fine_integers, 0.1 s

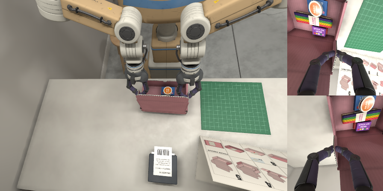R 440 -108 974, 32 -5 -95, 20 98 1, 0, tips 0 -7 145, 0 6 146. L 446 98 976, 31 6 -95, -22 98 -1, 0, tips 0 7 145, 0 -6 146. Base. Camera 659 20 1573, -33 -16 -93, -8 99 -15
44020,-10769,97440,2885,28012,-272,0,0,-689,14496,0,582,14590,44559,9780,97603,-3154,28050,366,0,0,705,14497,0,-579,14570,0,0,0

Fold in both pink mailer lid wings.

43068,-10368,96926,3998,27381,-96,0,0,2099,12616,0,-3613,11300,43593,9350,97199,-4314,27380,183,0,0,-2118,12675,0,3458,11350,-1,4,1
